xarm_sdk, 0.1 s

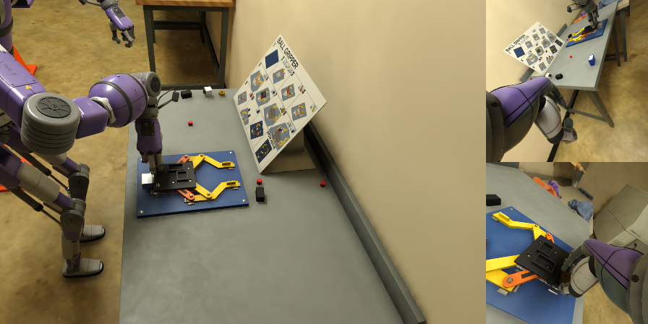R 424 -302 895, 0 -1 -100, -3 -100 1, 24, tips 13 26 125, 24 64 125, 6 66 125, -10 43 55. L 327 311 957, -1 0 -100, -70 72 1, 17, tips 17 -25 107, 17 -69 108, 6 -44 74, -10 -40 66. Base. Camera 454 -982 1575, 23 68 -70, 97 -22 10
right.set_servo_cartesian([423.9, -302.3, 895.2, 179.7, -0.1, -1.9])
right.set_gripper_position(211)
right.move_thumb(13.3, 26.3, 124.5)
right.move_index(23.7, 64.3, 124.7)
right.move_middle(6.2, 66.0, 125.0)
right.move_ring(-9.8, 43.0, 55.5)
left.set_servo_cartesian([326.5, 310.7, 956.8, 179.7, -0.7, -135.7])
left.set_gripper_position(147)
left.move_thumb(17.4, -24.7, 106.5)
left.move_index(16.9, -69.1, 107.8)
left.move_middle(6.4, -43.6, 74.5)
left.move_ring(-10.0, -40.4, 65.9)
base.move(0.0, 0.0, 0.0)

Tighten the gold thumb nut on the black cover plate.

right.set_servo_cartesian([423.9, -302.3, 898.2, 179.7, -0.1, 13.6])
right.set_gripper_position(244)
right.move_thumb(13.2, 25.0, 123.4)
right.move_index(23.7, 66.0, 124.6)
right.move_middle(6.1, 67.6, 125.0)
right.move_ring(-9.8, 42.6, 55.9)
left.set_servo_cartesian([326.3, 310.6, 957.0, 179.7, -0.7, -135.7])
left.set_gripper_position(149)
left.move_thumb(17.6, -24.2, 106.5)
left.move_index(16.6, -69.1, 107.8)
left.move_middle(6.3, -43.9, 74.5)
left.move_ring(-10.0, -40.7, 65.4)
base.move(0.1, 0.0, 0.0)
